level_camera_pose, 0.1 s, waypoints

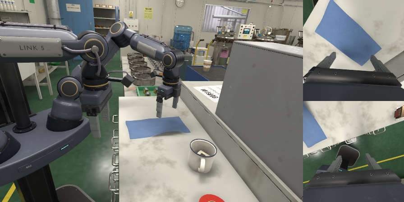R -129 291 422, 4 100 0, -6 1 -100, 75. L 92 357 661, 0 100 0, 64 0 77, 110. Camera 456, 3 43 90, 100 -6 0
R468573355504600500494501400075 L523589415500600500564500577110

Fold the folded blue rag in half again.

R463571342500600500484500401075 L515591415500600500594500534110
